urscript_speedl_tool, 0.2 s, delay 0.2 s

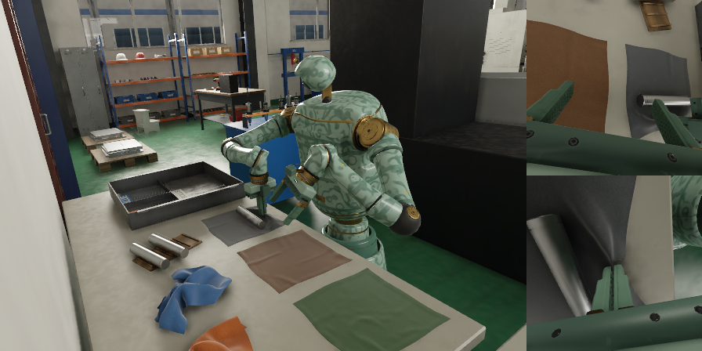R -38 547 1184, 2 100 2, 85 -3 52, 2. L 23 453 989, -64 77 0, -33 -28 90, 105. Base. Camera 570, -2 32 95, 100 7 0

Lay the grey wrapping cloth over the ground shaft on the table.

speedl(in_tool([-0.002, -0.001, 0.008, 0.04, 0.01, 0.01]), a=5) # right
rq_move(255) # right
speedl(in_tool([0.000, 0.000, 0.000, 0.00, 0.00, 0.00]), a=5) # left
rq_move(11) # left
set_base([0.000, 0.000, 0.00])
